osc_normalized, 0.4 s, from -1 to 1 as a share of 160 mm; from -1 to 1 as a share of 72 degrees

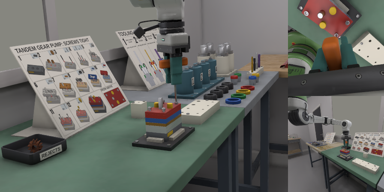R 625 -260 996, 0 1 -100, 44 -90 -1, 21. Base. Camera 612 724 1169, 10 -97 -21, -99 -8 -6

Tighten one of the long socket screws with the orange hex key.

[-0.001, -0.022, -0.001, 0.002, 0.001, -0.708, 1.00, 0.000, 0.000, 0.000]
